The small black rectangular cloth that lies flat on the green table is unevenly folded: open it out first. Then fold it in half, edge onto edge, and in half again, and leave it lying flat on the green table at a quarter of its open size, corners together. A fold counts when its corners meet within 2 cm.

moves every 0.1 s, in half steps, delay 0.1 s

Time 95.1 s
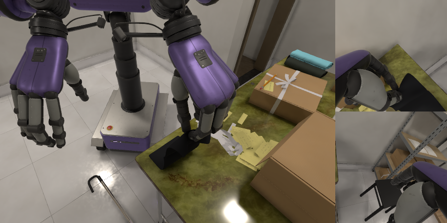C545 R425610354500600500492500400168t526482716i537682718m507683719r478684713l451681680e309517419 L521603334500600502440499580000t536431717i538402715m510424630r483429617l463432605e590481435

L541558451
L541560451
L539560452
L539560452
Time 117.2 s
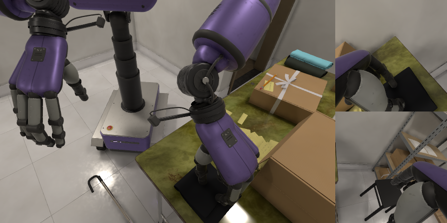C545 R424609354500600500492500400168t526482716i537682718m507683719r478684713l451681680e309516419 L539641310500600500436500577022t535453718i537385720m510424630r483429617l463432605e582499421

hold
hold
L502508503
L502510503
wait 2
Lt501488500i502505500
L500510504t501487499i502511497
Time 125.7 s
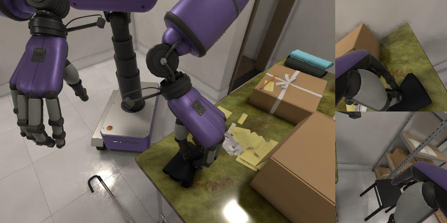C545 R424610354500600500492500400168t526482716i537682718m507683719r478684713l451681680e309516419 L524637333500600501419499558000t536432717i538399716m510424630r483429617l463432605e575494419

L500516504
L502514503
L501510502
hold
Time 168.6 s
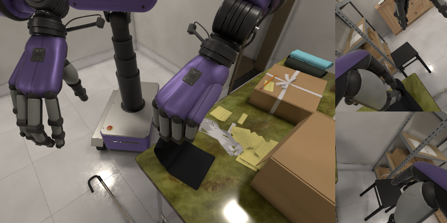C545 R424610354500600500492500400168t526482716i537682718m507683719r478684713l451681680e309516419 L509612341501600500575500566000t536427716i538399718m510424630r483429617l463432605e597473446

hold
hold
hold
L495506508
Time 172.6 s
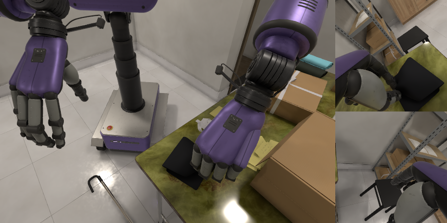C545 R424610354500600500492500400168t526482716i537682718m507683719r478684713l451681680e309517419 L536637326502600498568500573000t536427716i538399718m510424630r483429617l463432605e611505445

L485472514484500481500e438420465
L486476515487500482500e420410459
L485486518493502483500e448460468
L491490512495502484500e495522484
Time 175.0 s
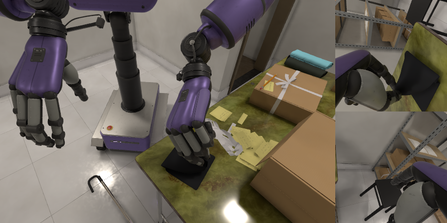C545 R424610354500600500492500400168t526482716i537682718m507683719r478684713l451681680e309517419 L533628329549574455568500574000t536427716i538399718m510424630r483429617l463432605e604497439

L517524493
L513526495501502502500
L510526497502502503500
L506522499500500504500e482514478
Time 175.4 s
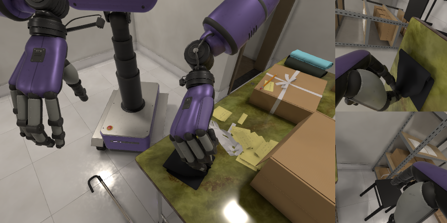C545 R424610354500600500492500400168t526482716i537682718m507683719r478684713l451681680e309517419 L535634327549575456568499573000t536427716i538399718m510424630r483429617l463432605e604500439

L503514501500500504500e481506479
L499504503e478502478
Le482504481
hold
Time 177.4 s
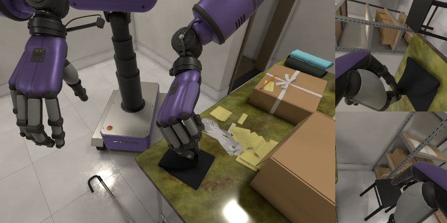C545 R424610354500600500492500400168t526482716i537682718m507683719r478684713l451681680e309516419 L525626334549574454568500573000t536427716i538399718m510424630r483429617l463432605e600493437

hold
Lt502513502i499495500
hold
Lt501514502i499494500
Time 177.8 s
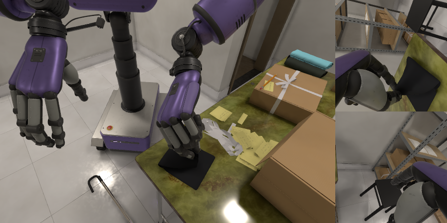C545 R424610354500600500492500400168t526482716i537682718m507683719r478684713l451681680e309516419 L525626334549574454568500573000t537432716i537398718m510424630r483429617l463432605e600493437

Lt499514501i500493501
Lt498514501i500492501
Li500493501
Lt499505500
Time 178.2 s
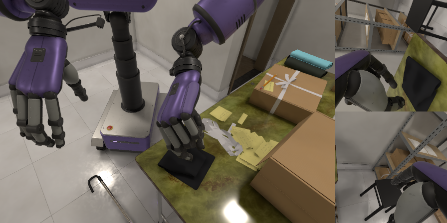C545 R424610354500600500492500400168t526482716i537682718m507683719r478684713l451681680e309516419 L525626334549574454568500573018t536450718i537388719m510424630r483429617l463432605e600493437

hold
hold
hold
L503496501505498504500
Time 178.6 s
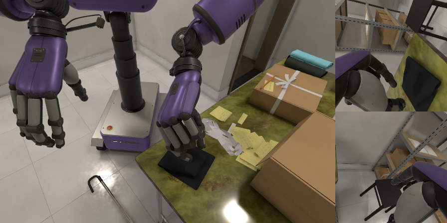C545 R424610354500600500492500400168t526482716i537682718m507683719r478684713l451681680e309516419 L525626334549574454568500573022t536453718i537386719m510424630r483429617l463432605e600493437

L503492498509498511500
L504484495515498517500
L507484496520496523500
L507480491520496526500
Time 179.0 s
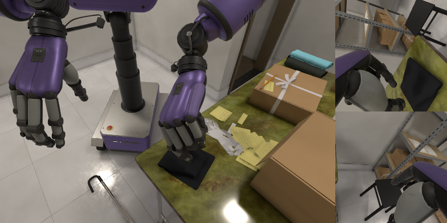C545 R424610354500600500492500400168t526482716i537682718m507683719r478684713l451681680e309517419 L525625334543582462567499574022t536453718i537385719m510424630r483429617l463432605e601491440

L506480494521496527500
L506482494521494527500
L508482493520494526500
L506484494517496520500
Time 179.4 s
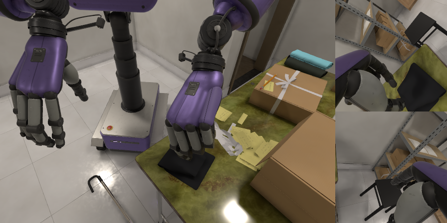C545 R424610354500600500492500400168t526482716i537682718m507683719r478684713l451681680e309517419 L525623333527594477565500576022t535453718i537385719m510424630r483429617l463432605e602483445

L505488497515496517500
L504490500513496513500
L506488494508494509500e448480468
L505488492507494508500e502530480
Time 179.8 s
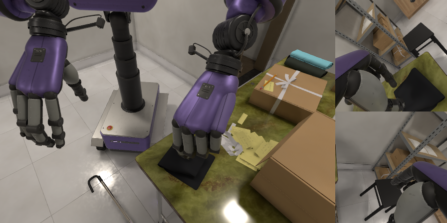C545 R424610354500600500492500400168t526482716i537682718m507683719r478684713l451681680e309516419 L525622333514598488564500577022t535453718i537385719m510424630r483429617l463432605e592469444

L506498503e507536480
L502500503501500502500e500528481
hold
hold
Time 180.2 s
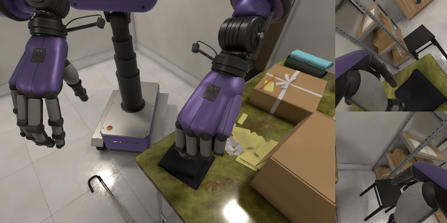C545 R424610354500600500492500400168t526481716i537682718m507683719r478684713l451681680e309516419 L526621331510599492563500578022t535453718i537385719m510424630r483429617l463432605e595472444

L500500507500490500500e478508474
L499502510500482500500e467498471
L497500506500478500500e479512473
L498500504498474501500
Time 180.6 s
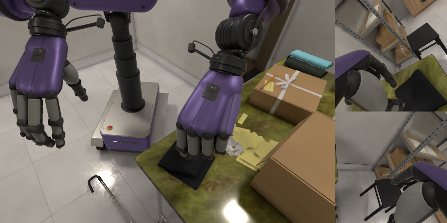C545 R424610354500600500492500400168t526481716i537682718m507683719r478684713l451681680e309516419 L526621332511599493556500583022t535453718i537385719m510424630r483429617l463432605e592469444

L501504506499470503500
L501504506498468504500
L500500507499466503500
L499500505499466503500
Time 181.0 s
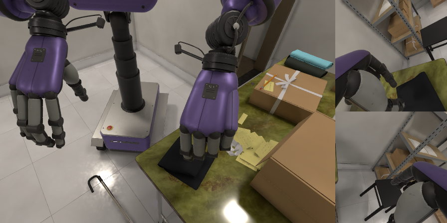C545 R424610354500600500492500400168t526481716i537682718m507683719r478684713l451681680e309517419 L526621332510599494535502594022t535453718i537385719m510424630r483429617l463432605e599477445

L499502505499466503500
L500502507499466503500
L500502507499464503500
L499500505501464502500
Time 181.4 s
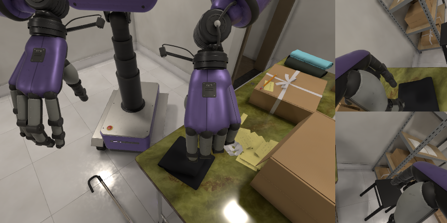C545 R424610354500600500492500400168t526481716i537682718m507683719r478684713l451681680e309517419 L526621333508600496508504600022t535453718i537385719m510424630r483429617l463432605e600482443

L500502504501466502500
L500502504501466502500
L501502506501466502500
L499502505503466501500
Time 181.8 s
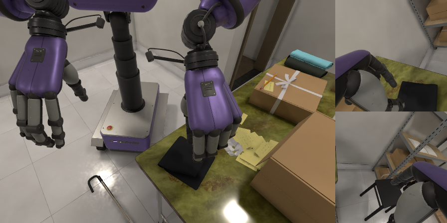C545 R424610354500600500492500400168t526481716i537682718m507683719r478684713l451681680e309517419 L526621333505600497480504598022t535453718i537385719m510424630r483429617l463432605e596482439

L500502504503464501500
L500500504503464501500
L501500506502466499500
L500502507502466499500
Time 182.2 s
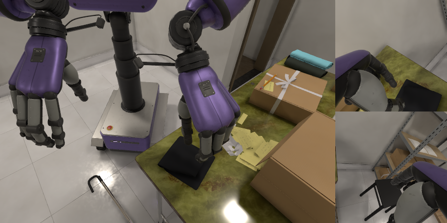C545 R424610354500600500492500400168t526481716i537682718m507683719r478684713l451681680e309517419 L526621334503600499454503589022t535453718i537385719m510424630r483429617l463432605e590482434

L499502505501464502500
L500500504501464502500
L501500506501466502500e455524459
L499500505501466502500e468540461
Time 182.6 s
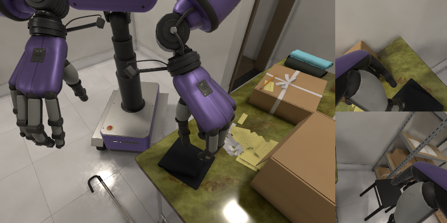C545 R424610354500600500492500400168t526481716i537682718m507683719r478684713l451681680e309517419 L526622334501600499431502573022t535453718i537385719m510424630r483429617l463432605e582481429

L500502504503470501500e473548462
L500504504503478501500
L500502504503488501500
L500498504
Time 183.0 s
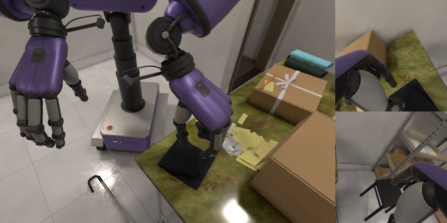C545 R424610354500600500492500400168t526481716i537682718m507683719r478684713l451681680e309517419 L526622335500600499418500557022t535453718i537385719m510424630r483429617l463432605e580486425

hold
hold
hold
L499498503
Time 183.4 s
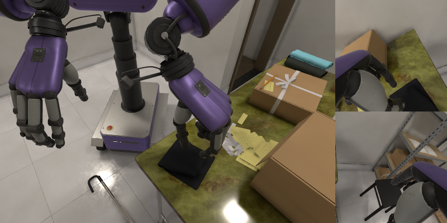C545 R424610354500600500492500400168t526481716i537682718m507683719r478684713l451681680e309517419 L526622335500600500417500556022t535453718i537385719m510424630r483429617l463432605e579486424

hold
L498498501
hold
hold
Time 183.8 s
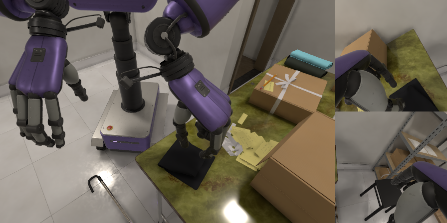C545 R424610354500600500492500400168t526481716i537682718m507683719r478684713l451681680e309517419 L525622335500600500418500557022t535453718i537385719m510424630r483429617l463432605e579486424

hold
L500508504
L500522504
L499538503
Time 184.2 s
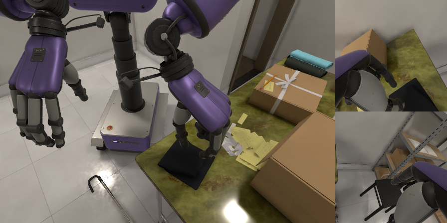C545 R424610354500600500492500400168t526481716i537682718m507683719r478684713l451681680e309517419 L525624335500600500418500557022t535453718i537385719m510424630r483429617l463432605e579487424

L499546503
L500548504
L500544504
L499534503
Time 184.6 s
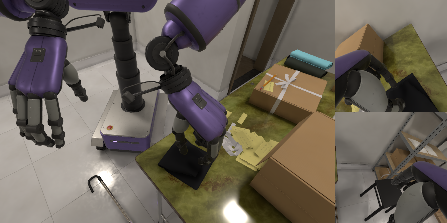C545 R424610354500600500492500400168t526481716i537682718m507683719r478684713l451681680e309517419 L525634335500600501418500557022t535453718i537385719m510424630r483429617l463432605e576491421

L499524503
L499518503
L499518503
L501516502
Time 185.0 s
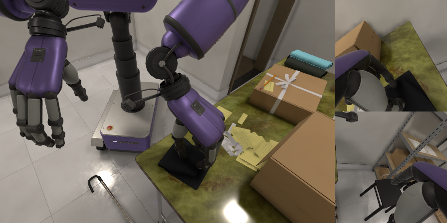C545 R424610354500600500492500400168t526481716i537682718m507683719r478684713l451681680e309517419 L525640335500600500418500557022t535453718i537385719m510424630r483429617l463432605e575495419

L501510502
L502508503
hold
hold
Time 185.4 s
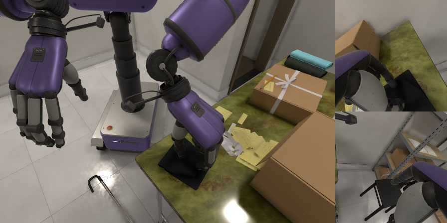C545 R424610354500600500492500400168t526481716i537682718m507683719r478684713l451681680e309517419 L525641335500600500418500557022t535453718i537386719m510424630r483429617l463432605e575496418

Lt501490501i502506500
Lt501488500i502511497
Lt501486499i501511497
Lt502482497i499511497
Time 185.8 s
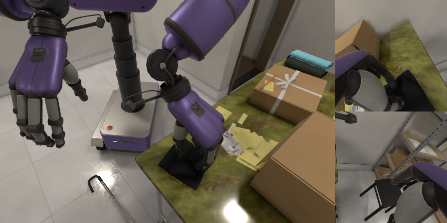C545 R424610354500600500492500400168t526481716i537682718m507683719r478684713l451681680e309517419 L525641335499600500418499557010t535445719i538394718m510424630r483429617l463432605e575496419

Lt502483497i499511496
Lt502484497i499511496
Lt502485497i499511496
Li499511496
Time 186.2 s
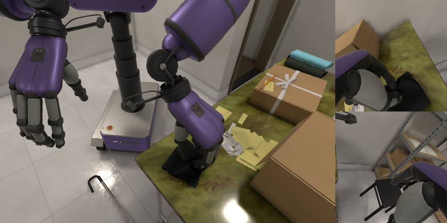C545 R424610354500600500492500400168t526481716i537682718m507683719r478684713l451681680e309517419 L525641335499600500418499557000t537432717i538402715m510424630r483429617l463432605e575496419

hold
Lt502488496i499511496
L502506503
hold
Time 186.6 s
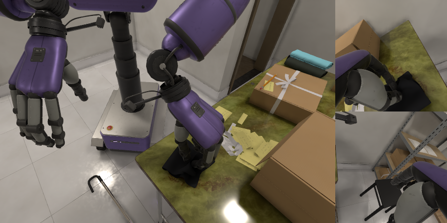C545 R424610354500600500492500400168t526481716i537682718m507683719r478684713l451681680e309517419 L525641335499600500418500557000t537431718i538401716m510424630r483429617l463432605e575496418

L502504503
L502498503
L500490504e488518488
L499478505e490510492
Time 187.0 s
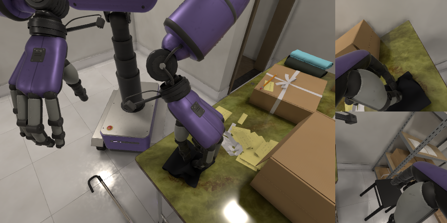C545 R424610354500600500492500400168t526481716i537682718m507683719r478684713l451681680e309517419 L525641335500600500418500557000t537431718i538401716m510424630r483429617l463432605e575496419

L497466506
L492460507
L491464508
L492472507
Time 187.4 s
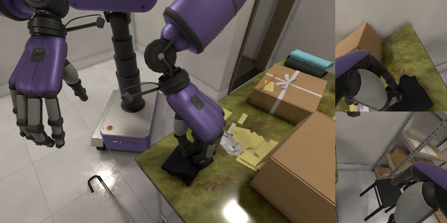C545 R424610354500600500492500400168t526481716i537682718m507683719r478684713l451681680e309517419 L524634336500600500418500557000t537430717i538401716m510424630r483429617l463432605e576493420

L494480506
hold
hold
L501498502
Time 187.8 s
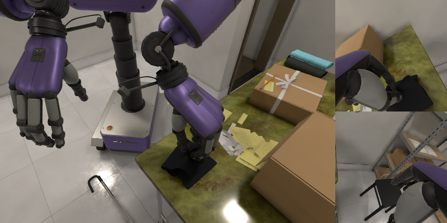C545 R424610354500600500492500400168t526481716i537682718m507683719r478684713l451681680e309517419 L523631337500600500418500557000t537430717i538401716m510424630r483429617l463432605e576490421

hold
hold
hold
hold
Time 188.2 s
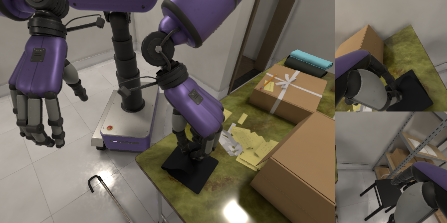C545 R424610354500600500492500400168t526481716i537682718m507683719r478684713l451681680e309517419 L523631337500600500418500557000t537430717i538401716m510424630r483429617l463432605e576490421

hold
hold
hold
hold
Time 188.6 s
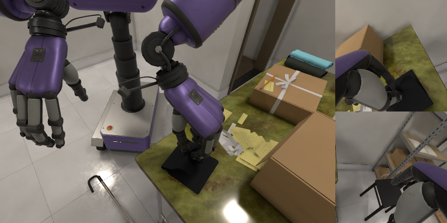C545 R424610354500600500492500400168t526481716i537682718m507683719r478684713l451681680e309517419 L523631337500600500418500557000t537430717i538401716m510424630r483429617l463432605e576490421

L504498500499500498500
L510496497498500497500
L517494493495500496500
L519492489494500494500
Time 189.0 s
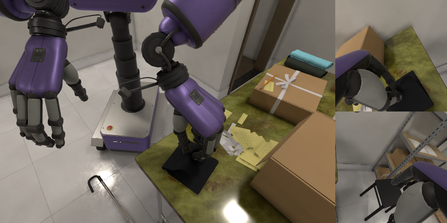C545 R424610354500600500492500400168t526481716i537682718m507683719r478684713l451681680e309517419 L524630336502600499418502557000t537430717i538401716m510424630r483429617l463432605e576490421

L521494488495500491500
L519494489495498491500
L517494493496498493500
L513494495495500496500e486522485
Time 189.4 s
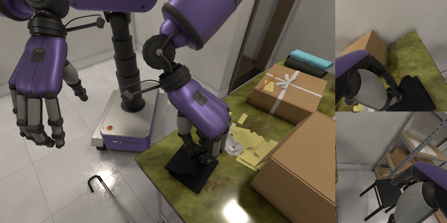C545 R424610354500600500492500400168t526481716i537682718m507683719r478684713l451681680e309517419 L529630333507600496418508556000t537430717i538401716m510424630r483429617l463432605e575490420

L508496498496500498500
hold
hold
hold
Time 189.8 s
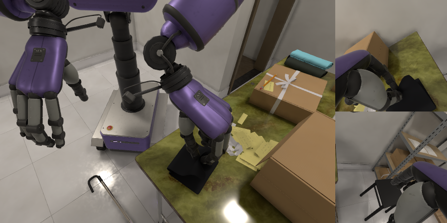C545 R424610354500600500492500400168t526481716i537682718m507683719r478684713l451681680e309517419 L530629332508599494418510556000t537430717i538401716m510424630r483429617l463432605e575490420

hold
hold
hold
hold
